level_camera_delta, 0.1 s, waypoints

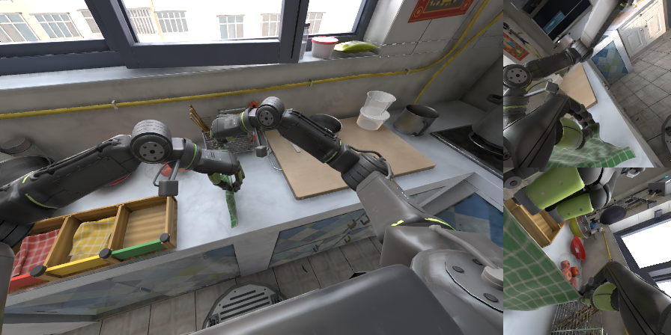R -106 379 458, -28 85 44, -96 -24 -15, 0, tips 14 42 126, 24 47 125, 7 50 126, -10 43 56, -22 42 51. L -55 379 267, 14 99 3, -95 14 -29, 0, tips 15 -42 123, 23 -54 125, 7 -54 125, -10 -43 56, -22 -42 51. Base. Head -15 48. Camera 600, 0 74 67, 100 0 0

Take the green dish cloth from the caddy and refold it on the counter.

R514510503498500500500t504527489i496490496m498488493r500500500l501498501 L514509503500500500500t502485494i498508497m499508496r500500500l501501500 B500499500 E495498
